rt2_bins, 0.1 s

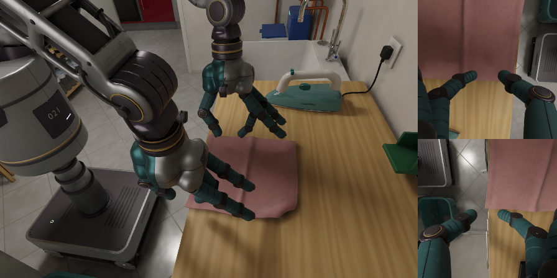R 768 -305 980, -3 14 -99, 100 -1 -4, 49, tips 0 -40 232, 37 161 210, 0 38 235, -37 164 207. L 857 -44 974, 2 -20 -98, -100 0 -2, 50, tips 0 41 232, 37 -159 211, 0 -37 235, -37 -164 207. Camera 935 -613 1489, -19 70 -69, 98 17 -9

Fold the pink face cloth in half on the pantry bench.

0 145 130 131 128 127 127 194 128 128 128 128 128 128 128 128 128 128 128 128 136 128 132 130 128 126 193 128 128 128 128 128 128 128 128 128 128 128 128
